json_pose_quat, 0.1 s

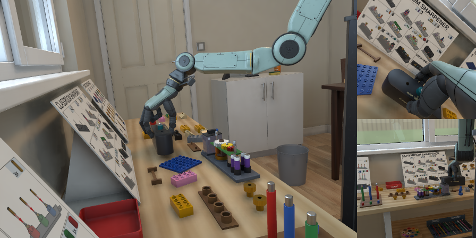R 590 -373 74, 0 1 -100, 96 -27 0, 52, tips 20 20 149, 31 91 150, 8 91 150, -13 52 67. Base. Camera 955 542 325, -42 -88 -21, -89 45 -9
{"arm": {"position": [0.590, -0.373, 0.074], "rotation": [0.002, -0.796, -0.606, -0.002], "gripper": 0.052, "thumb": [0.020, 0.020, 0.149], "index": [0.031, 0.091, 0.150], "middle": [0.008, 0.091, 0.150], "ring": [-0.013, 0.052, 0.067]}, "base": [0.000, 0.000, 0.000]}

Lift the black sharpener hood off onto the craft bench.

{"arm": {"position": [0.590, -0.373, 0.072], "rotation": [0.001, -0.796, -0.605, -0.002], "gripper": 0.037, "thumb": [0.022, 0.049, 0.142], "index": [0.029, 0.076, 0.147], "middle": [0.007, 0.076, 0.146]}}
